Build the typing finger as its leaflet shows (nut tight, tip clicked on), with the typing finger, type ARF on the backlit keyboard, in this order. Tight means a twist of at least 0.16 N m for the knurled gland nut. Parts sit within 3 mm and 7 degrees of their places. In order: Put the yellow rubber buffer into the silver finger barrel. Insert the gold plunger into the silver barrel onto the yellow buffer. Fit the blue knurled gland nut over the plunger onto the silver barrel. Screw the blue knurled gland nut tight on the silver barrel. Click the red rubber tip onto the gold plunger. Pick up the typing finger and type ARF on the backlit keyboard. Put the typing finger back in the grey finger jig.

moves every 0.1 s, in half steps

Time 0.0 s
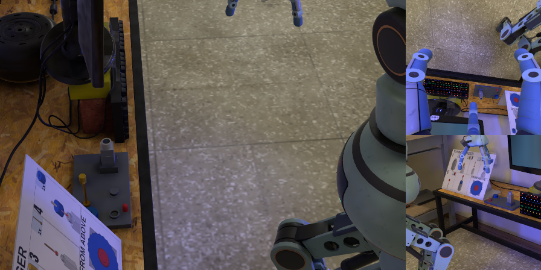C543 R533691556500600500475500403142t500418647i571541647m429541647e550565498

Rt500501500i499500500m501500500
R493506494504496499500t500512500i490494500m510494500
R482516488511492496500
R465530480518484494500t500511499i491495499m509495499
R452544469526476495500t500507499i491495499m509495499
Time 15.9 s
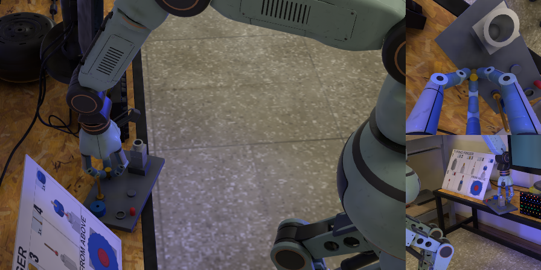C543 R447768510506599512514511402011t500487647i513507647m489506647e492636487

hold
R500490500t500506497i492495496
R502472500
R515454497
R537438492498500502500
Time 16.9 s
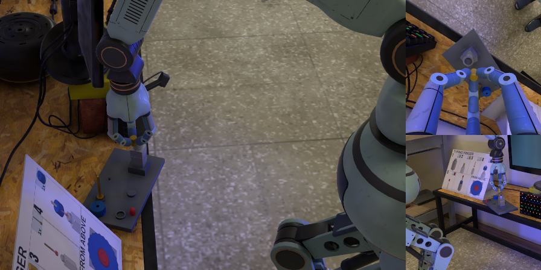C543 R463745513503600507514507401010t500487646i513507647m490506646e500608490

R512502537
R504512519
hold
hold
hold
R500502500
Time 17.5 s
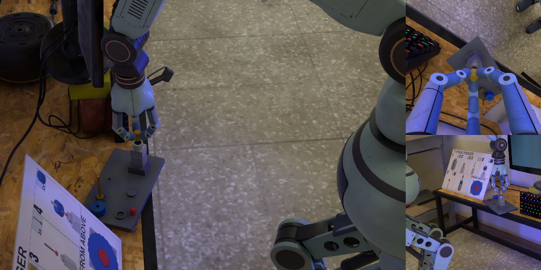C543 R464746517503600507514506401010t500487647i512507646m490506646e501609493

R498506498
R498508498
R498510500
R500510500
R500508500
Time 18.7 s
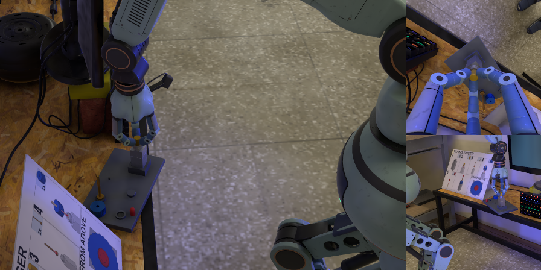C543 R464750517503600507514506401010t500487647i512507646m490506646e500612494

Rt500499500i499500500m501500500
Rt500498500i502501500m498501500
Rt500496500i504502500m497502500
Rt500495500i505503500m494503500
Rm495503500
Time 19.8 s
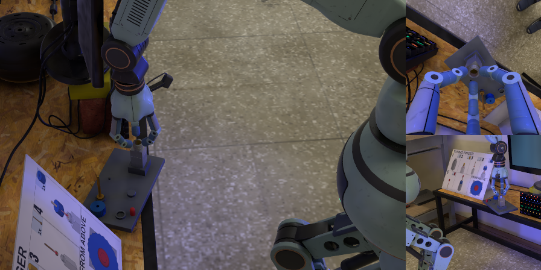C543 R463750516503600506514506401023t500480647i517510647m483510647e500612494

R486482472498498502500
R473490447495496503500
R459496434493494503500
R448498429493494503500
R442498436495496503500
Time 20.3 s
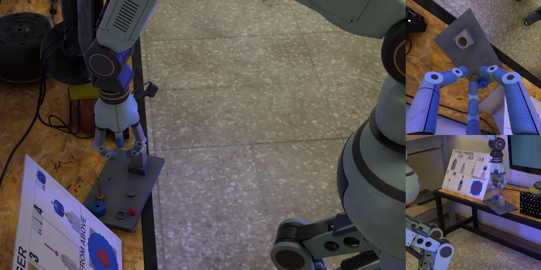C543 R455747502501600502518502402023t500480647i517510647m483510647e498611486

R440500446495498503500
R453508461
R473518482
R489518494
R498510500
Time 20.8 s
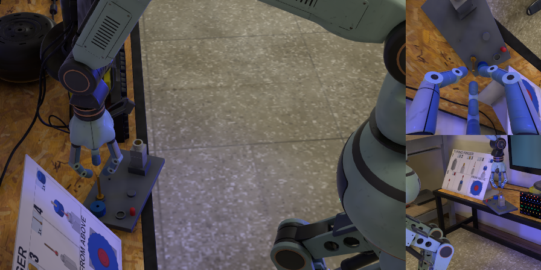C543 R445750493500600500518500402023t500480647i517510647m483510647e494617481

R500502500
hold
R500500500500498500500
hold
hold
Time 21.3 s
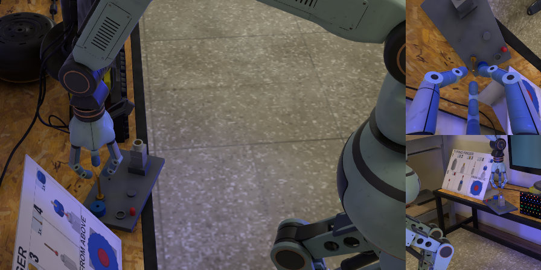C543 R445750493500600500519500402023t500480647i517510647m483510647e494617481

R500514500t500502499i498498499m502499499
R498526500t500505498i493496497m506496497
R498530500t500501499i498499499m502499499
R500526500t500503499i496498498m504498498
R502516500t500504499i495497498m505497498
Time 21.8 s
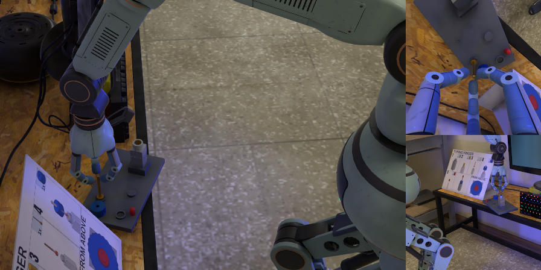C543 R444755493500600500519500402016t500483645i513508645m486508645e493622482

hold
Rt500503499
Rt500497501i504502502m496502502
Rt500500501i500500501m500500501
Rt500496502i504502503m496503503
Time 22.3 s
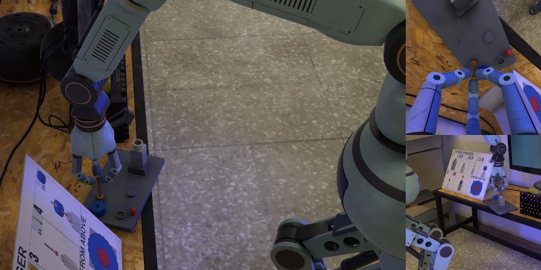C543 R444757493500600500519500402010t500485645i511506645m489506644e493623482

Ri503502502m497502502
Rt500503501i499499502m501499502
Rt500504501i497498501
Rt500505500i496498500m504498500
Rt500505500i495497500m505497500
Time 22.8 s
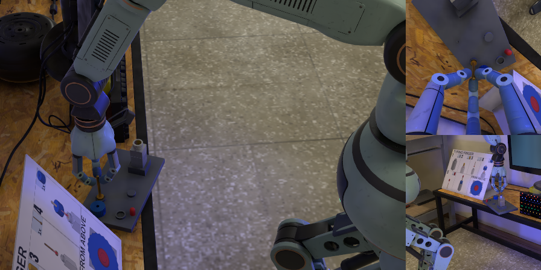C543 R444757493500600500519500402006t500488647i509505647m490506647e493623482

Rt500505500i495497500m505497500
Rt500505500i495497500m505497500
Rt500502498i496498497m504498497
R500502500t500505496i492496494m508496494
Rt500508495i488493492m511493492
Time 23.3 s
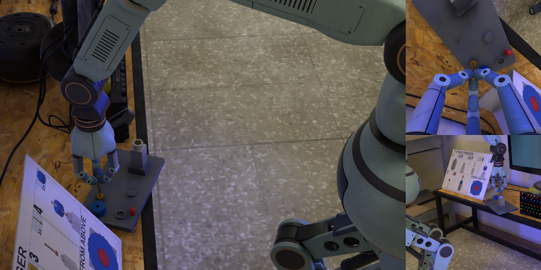C543 R445757493500600500519500402002t500491647i507504647m492505647e493623482

Rm511494493
R500488500t500508496i489494493
R502472502
R513458513
R531450527
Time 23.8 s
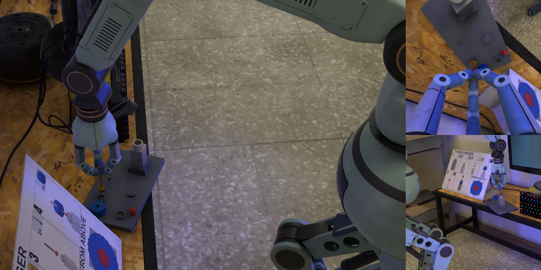C543 R447750495500600500519500402001t500491646i507504646m492504646e494618482

R543444536
R550440544500500500500
R551440546
R551442548500500500500
R543458555502500502500
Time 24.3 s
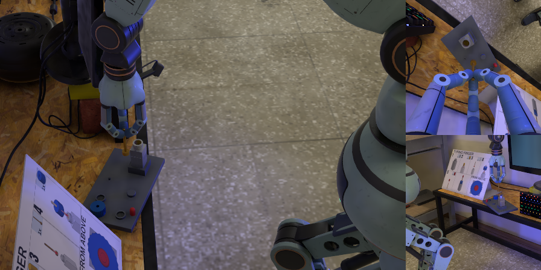C543 R459735506499600500519500402001t500491646i507504646m492504646e504600488

R534478561
R522498550
R510512529
R503512513
hold
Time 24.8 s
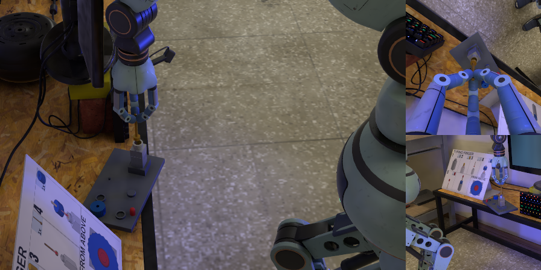C543 R464735517498600500519501402001t500491646i507504646m492504646e507599494

hold
R500500500
R500502500
R502506498
R502508498
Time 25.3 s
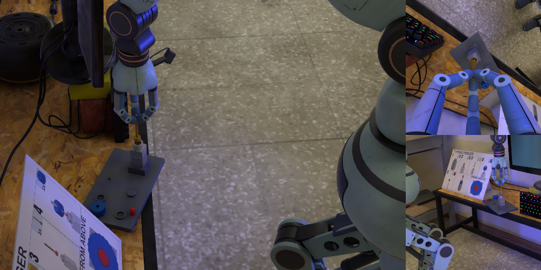C543 R464735517498600501519501402001t500491646i507504646m492504646e507600494

R502508500
R500508500
R500510500
R500510500
R500510500
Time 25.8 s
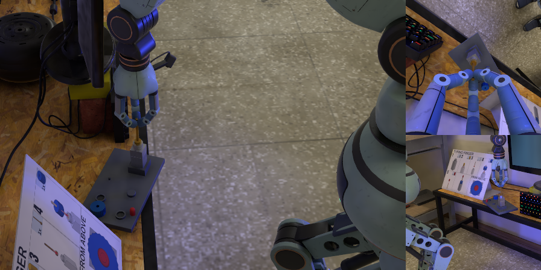C543 R464738517498600501519501402001t500491646i507504646m492504646e506601494

R500510500
R500508500
R500506500
hold
Ri490494494m510493494
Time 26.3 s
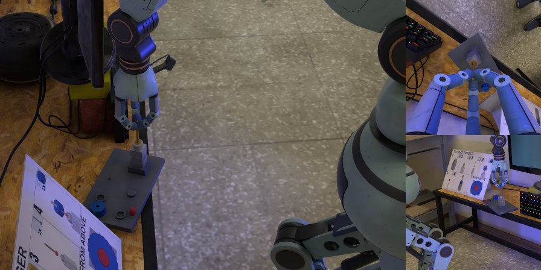C543 R464739517498600501519501402001t500491646i507504646m492504646e505603495

hold
Ri491495495m509494495
Rt500503499i496498498m504497498
Rt500499500i500501500m500501500
R500500500t500497500i502501500m498501500
Rt500496500i504502500m496502500
Rt500487500i512507500m489507500
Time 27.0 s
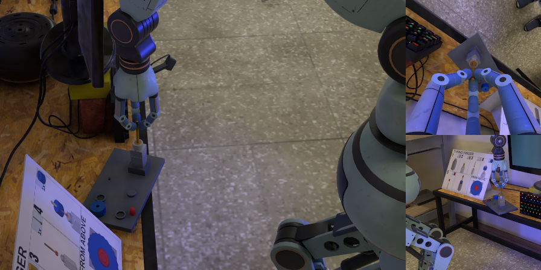C543 R464739517498600501519501402005t500489646i508505647m490505647e505603495

Rt500483500i517510500m485509500
Ri513508500
Rt500493500
hold
hold
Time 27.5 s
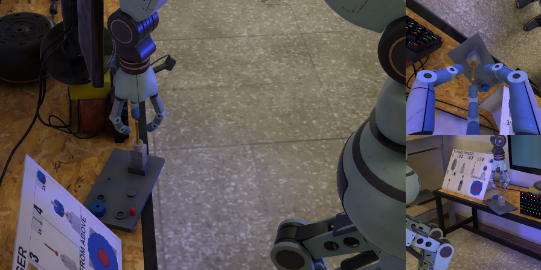C543 R464739517498600501519501402040t500471647i524514647m475514647e505603495

hold
hold
R500488500
R500472500
R488468481500494502500
R471478455500486502500
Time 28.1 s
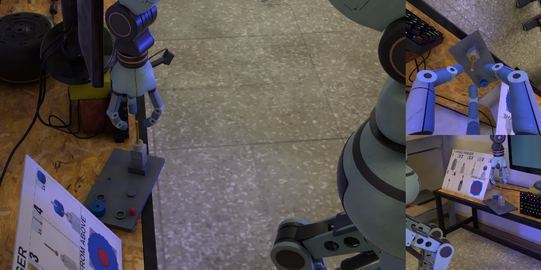C543 R463734514497600500522501403041t500471647i524514647m475514647e506599493

R462504439498480500500
R461534434498480500500
R460554438498480500500
R462562440498480500500
R464562441498480500500
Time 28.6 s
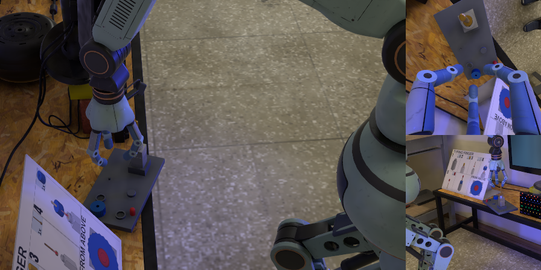C543 R453744498498600499539500408041t500471647i524514647m475514647e499608485

R464562441498482502500
R467560444500482502500
R470556448500484502500
R479544465498490502500
R489536483498494502500
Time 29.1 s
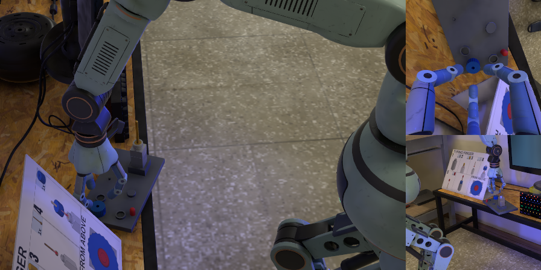C543 R445759484499600497552498415041t500471647i524514647m475514647e492623478

R497522495
hold
hold
hold
R498516500
R496532499
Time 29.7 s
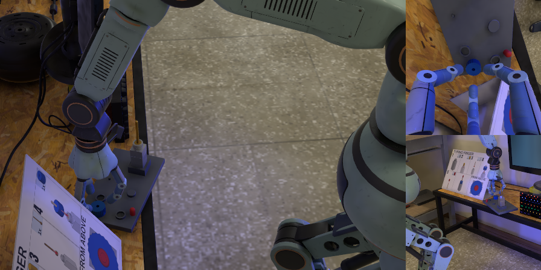C543 R444763484498600497553498415041t500471647i524514647m475514647e491627478

R498536500
R500530500
R500518500
R500506500
hold
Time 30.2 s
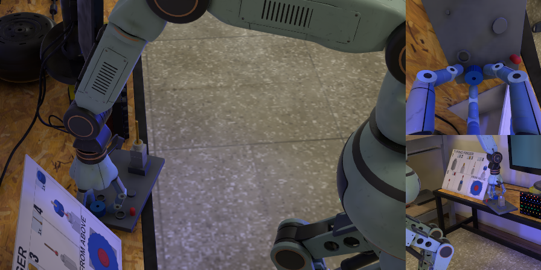C543 R444770484498600497553498415041t500471647i524514647m475514647e490633478

hold
Rt500505500i496498500m504498500
hold
Rt500505500i496498500m504498500
Rt500505500i496497500m505497500
Rt500505500i496497500
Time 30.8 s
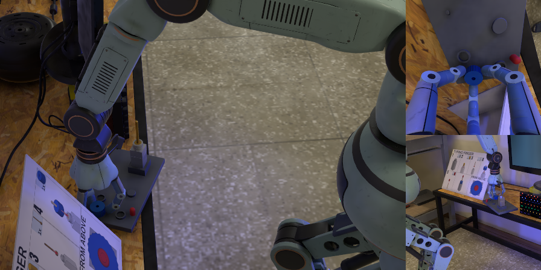C543 R444770484498600497553498415032t500476647i521512647m479512647e490633478

Rt500500499i500499500m504497500
Rt500499500m502499500
Rt500505498i494497497m504498498
Rt500510497i489494496m508496496
Rt500509497i490495496
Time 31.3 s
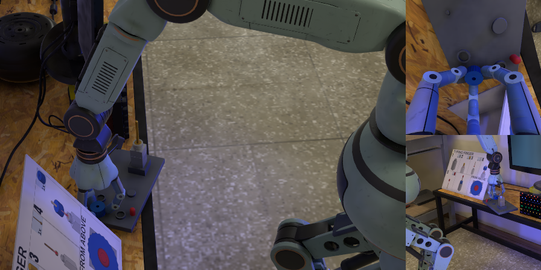C543 R444770484498600497553498415027t500479647i519512647m482510646e490633478

R500496500i491494496
R502482502
R505464505i491493496
R518446520
R531432537502500500500
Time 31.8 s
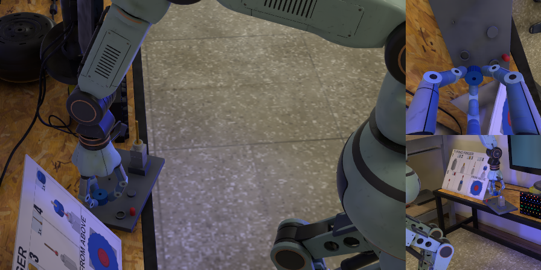C543 R447760487497600497553499415026t500479647i520512647m483510646e491625479

R539426545
R543424548
R542424550t500508497i489493495m508495496
R542424550t500509497i488492495m509494496
R542424550502500498500t500510496i488491494m510494495
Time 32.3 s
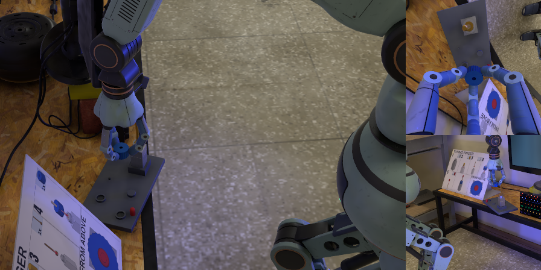C543 R458739500497600498553500415026t500479647i519512647m483510646e501604486

R539430554
R529452564
R519476572500500500500
R508498557t500508497i490493496m508496497
R503510531t500507497i492494496m506497497
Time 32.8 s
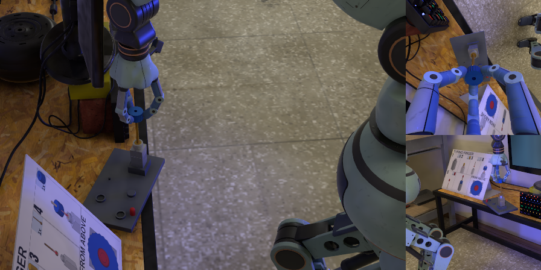C543 R464731516496600498553500415026t500479647i520511647m483510646e508596493

R501510513
R501504504502500500500i491493496
Rm506496498
hold
hold
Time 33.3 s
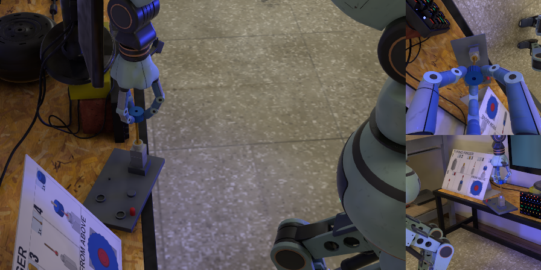C543 R464732517496600499553501415026t500479647i520511647m483510646e508597494

R498504500
R498508500
R500508500
R500508500
R500510500
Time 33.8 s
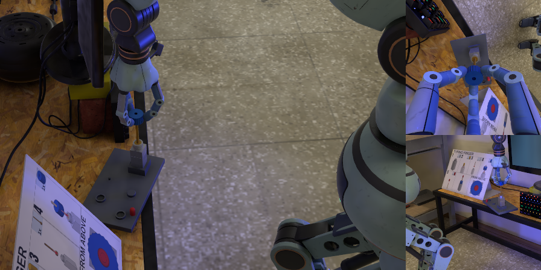C543 R464734517496600499553501415026t500479647i520511647m483510646e507599494

R500510500
R500510500
R500510500
R500510500
R500510500
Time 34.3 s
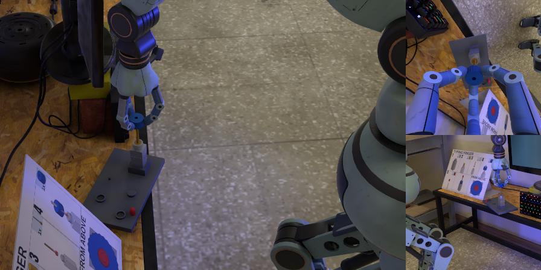C543 R464737517496600499553501415026t500479647i520511647m483510646e506601495

R500510500
R500508500
R500504500
hold
hold
R500518500
